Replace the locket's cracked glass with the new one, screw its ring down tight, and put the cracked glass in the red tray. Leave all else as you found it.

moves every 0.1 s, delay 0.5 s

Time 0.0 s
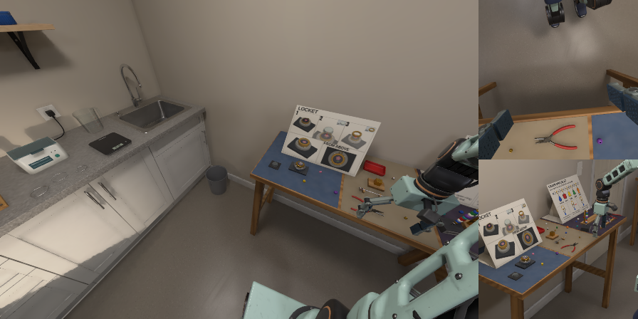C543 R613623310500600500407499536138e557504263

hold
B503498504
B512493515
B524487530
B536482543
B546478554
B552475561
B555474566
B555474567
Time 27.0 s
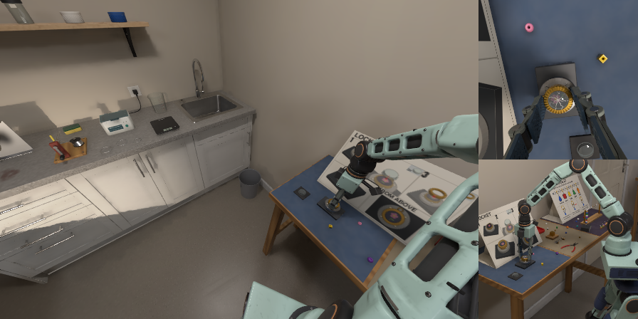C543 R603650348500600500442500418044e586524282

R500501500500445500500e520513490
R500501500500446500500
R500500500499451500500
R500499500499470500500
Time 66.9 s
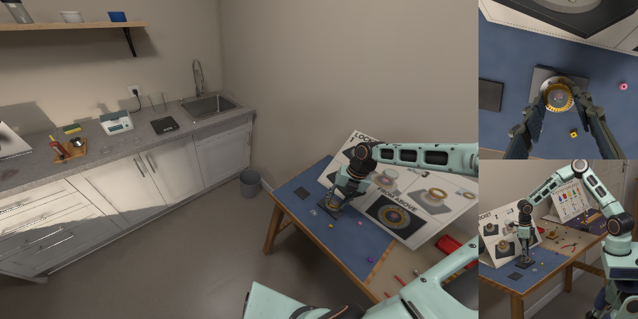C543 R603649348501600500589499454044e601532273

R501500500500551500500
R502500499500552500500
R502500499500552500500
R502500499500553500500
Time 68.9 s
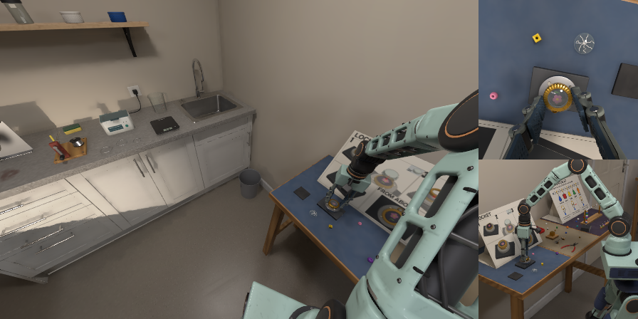C543 R602650348500600501424499564044e572521290

R498500499500552500500
R498500499500552501500
R498500500500552501500
R498500500500553500500
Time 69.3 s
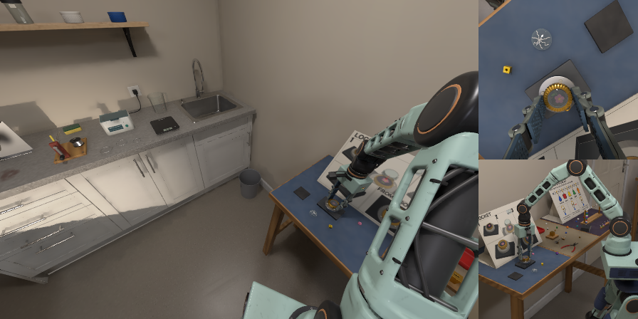C543 R602650349500600501494499600044e566521294

R498500501499550500500
R499500501499544500500
R499500501500538500500
R499500501500532500500
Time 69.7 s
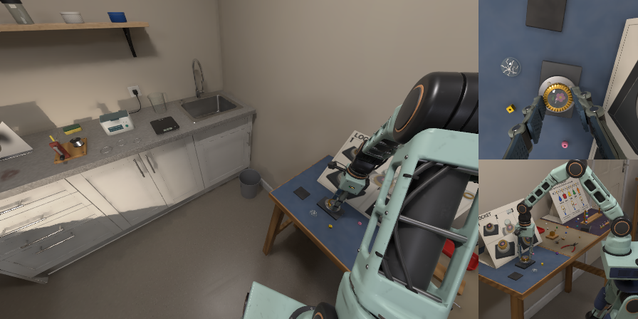C543 R602650349500600501567499574044e561521297

R500500501500526500500
R500500501500520500500
R500500501501515500500
R500500501501512500500
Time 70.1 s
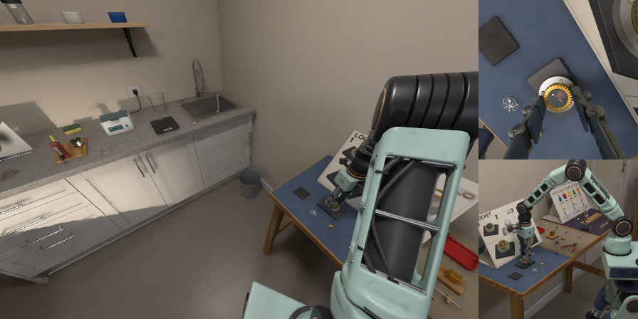C543 R603650349501600500599499512044e555522301

R500500500500508499500
R500500500499504500500
hold
R500500500500500500500
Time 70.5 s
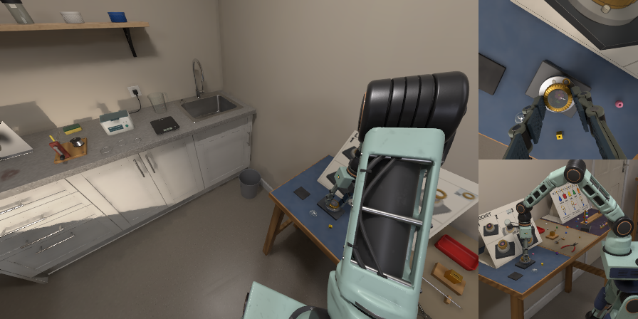C543 R603650349500600500597500476044e552523302

R500500499500500500490
R500500499500502500500
R500500499500504500500
R500500499500506500500
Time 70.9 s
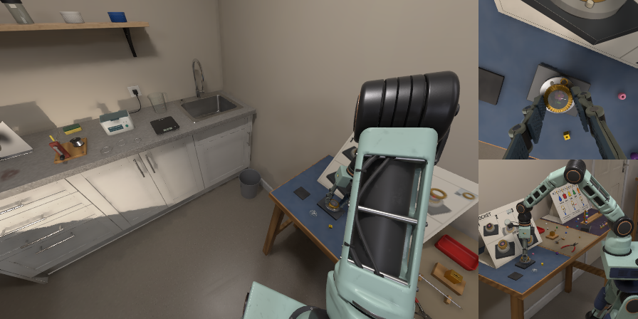C543 R603650349500600500594500467043e552524303

R500500499500508500500
R500500500500508500500
R500500500500499500500
hold
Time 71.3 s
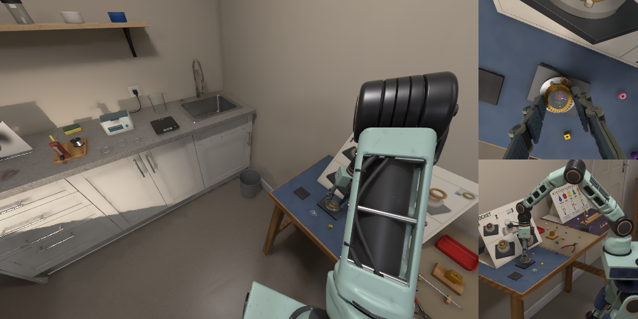C543 R603650349500600500594500466043e551524303

hold
hold
hold
R500500500500503500500
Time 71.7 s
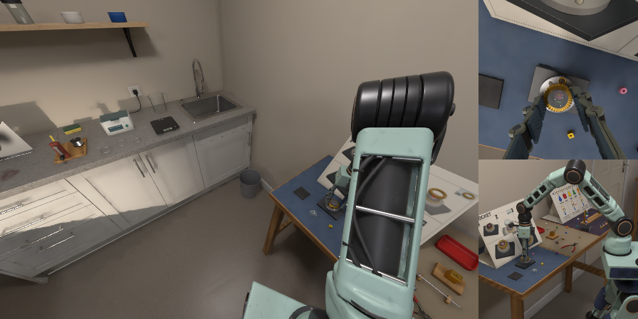C543 R603650349500600500591500459043e551524303

R500500500500506500500
R500500501500508500500
R500500501500509500500
R500500500500509500500
R500500499500507500500
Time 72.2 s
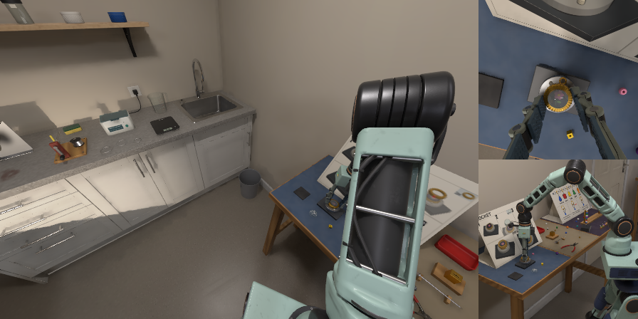C543 R603650349500600500591500460043e551524303

R500500499500504500500
hold
hold
R500500500500502500515
